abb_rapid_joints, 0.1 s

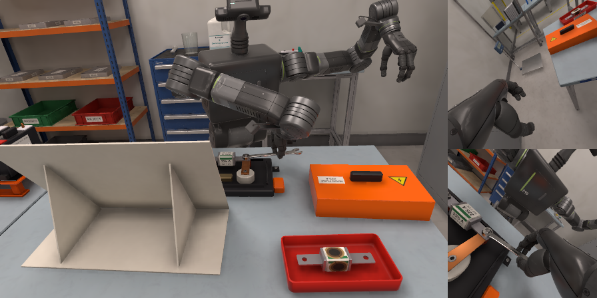R joints 117 8 -120 61 -18 102 57, 450 -29 60, -20 9 -98, -95 22 22, 8, tips 15 41 122, 25 65 126, 7 65 126, -10 43 56, -22 42 50. L joints 129 100 -74 121 95 -96 22, 332 443 193, 0 0 -100, -100 0 0, 58, tips 15 -10 124, 24 -83 125, 7 -83 125, -10 -41 66, -21 -39 59. Torso joints 180. Base. Camera 1111 -361 467, -86 22 -46, 29 96 -8
T_ROB_R: MoveAbsJ [117.2,8.1,-120.3,61.2,-17.8,102.2,56.5], vmax, fine, tool0;
T_ROB_R: g_MoveTo 8.5;
T_ROB_R: Set_thumb [15.4,41.5,122.0];
T_ROB_R: Set_index [24.7,64.6,126.2];
T_ROB_R: Set_middle [6.9,65.3,126.5];
T_ROB_R: Set_ring [-9.9,43.1,55.9];
T_ROB_R: Set_little [-21.9,41.8,50.4];
T_ROB_L: MoveAbsJ [128.5,99.8,-73.8,121.3,95.4,-96.4,22.1], vmax, fine, tool0;
T_ROB_L: g_MoveTo 58.5;
T_ROB_L: Set_thumb [15.4,-9.7,124.3];
T_ROB_L: Set_index [24.2,-83.4,125.4];
T_ROB_L: Set_middle [6.8,-82.9,125.0];
T_ROB_L: Set_ring [-10.2,-40.6,66.3];
T_ROB_L: Set_little [-21.2,-39.5,59.1];
Set_torso [180.4];
Set_base [0.0,0.0,0.0];

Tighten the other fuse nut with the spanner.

T_ROB_R: MoveAbsJ [117.1,8.2,-120.5,60.2,-18.4,102.5,56.0], vmax, fine, tool0;
T_ROB_R: g_MoveTo 0.0;
T_ROB_R: Set_thumb [17.2,54.5,116.3];
T_ROB_R: Set_index [22.3,49.9,121.2];
T_ROB_R: Set_middle [5.8,50.5,120.3];
T_ROB_R: Set_ring [-10.1,42.9,55.8];
T_ROB_R: Set_little [-21.2,41.0,51.1];
T_ROB_L: MoveAbsJ [128.5,99.7,-73.8,121.2,95.4,-96.4,22.1], vmax, fine, tool0;
T_ROB_L: g_MoveTo 58.9;
T_ROB_L: Set_thumb [15.5,-9.5,124.3];
T_ROB_L: Set_index [24.3,-83.9,125.4];
T_ROB_L: Set_ring [-10.3,-40.6,66.4];
T_ROB_L: Set_little [-20.9,-39.5,59.1];
Set_base [0.1,-0.1,0.0];
